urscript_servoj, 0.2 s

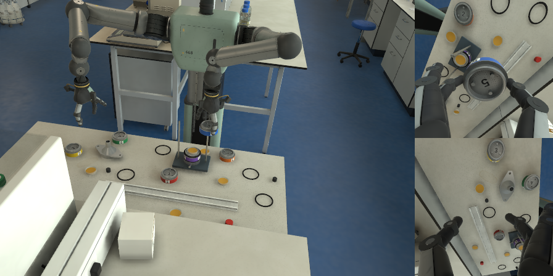R joints 124 63 -132 103 -78 13 -44, 481 -426 310, -2 0 -100, -98 18 2, 80, tips 0 -50 145, 23 103 129, 0 48 146, -23 103 129. L joints 110 27 -110 128 -71 7 41, 392 95 298, 0 0 -100, 86 52 0, 75, tips 0 50 145, 23 -80 145, 0 -43 147, -23 -79 145. Torso joints 882. Base. Camera 1697 246 1162, -81 -9 -58, -16 98 7
servoj([2.1666, 1.1074, -2.2972, 1.8020, -1.3529, 0.2191, -0.7709]) # right
rq_move(93) # right
set_thumb([0.000, -0.050, 0.145]) # right
set_index([0.023, 0.103, 0.129]) # right
set_middle([0.000, 0.048, 0.146]) # right
set_ring([-0.023, 0.103, 0.129]) # right
servoj([1.9160, 0.4683, -1.9144, 2.2358, -1.2401, 0.1240, 0.7096]) # left
rq_move(103) # left
set_thumb([0.000, 0.050, 0.145]) # left
set_index([0.023, -0.080, 0.145]) # left
set_middle([0.000, -0.043, 0.147]) # left
set_ring([-0.023, -0.079, 0.145]) # left
set_torso([0.882])
set_base([0.000, 0.000, 0.0000])

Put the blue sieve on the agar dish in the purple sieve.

servoj([2.1677, 1.1086, -2.2971, 1.8025, -1.3535, 0.2192, -0.7716]) # right
set_index([0.023, 0.102, 0.130]) # right
set_middle([0.000, 0.048, 0.147]) # right
set_ring([-0.023, 0.102, 0.129]) # right
servoj([1.9545, 0.3444, -1.8853, 2.2907, -1.1946, 0.1542, 0.9369]) # left
rq_move(133) # left
set_thumb([0.000, 0.028, 0.143]) # left
set_index([0.023, -0.079, 0.145]) # left
set_middle([0.000, -0.011, 0.140]) # left
set_base([0.000, 0.000, -0.0002])
